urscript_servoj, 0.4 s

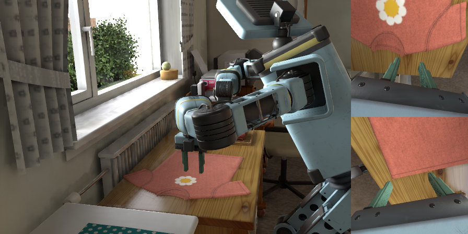R joints 114 38 -100 130 80 -83 5, 360 -130 110, 0 -1 -100, 100 -5 0, 87. L joints 104 63 -88 130 79 -86 -26, 385 261 111, 0 -1 -100, -100 6 0, 45. Torso joints 395. Base. Camera 37 1337 586, 34 -91 -25, -94 -34 -5
servoj([1.9943, 0.6649, -1.7504, 2.2657, 1.3990, -1.4408, 0.0914]) # right
rq_move(53) # right
servoj([1.8172, 1.0949, -1.5370, 2.2676, 1.3773, -1.4987, -0.4578]) # left
rq_move(150) # left
set_torso([0.395])
set_base([0.000, 0.000, 0.0000])

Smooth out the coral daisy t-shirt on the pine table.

servoj([1.9127, 0.6695, -1.8051, 2.2397, 1.2873, -1.3931, 0.0786]) # right
rq_move(91) # right
servoj([1.7376, 1.0689, -1.5885, 2.2431, 1.2696, -1.4312, -0.4312]) # left
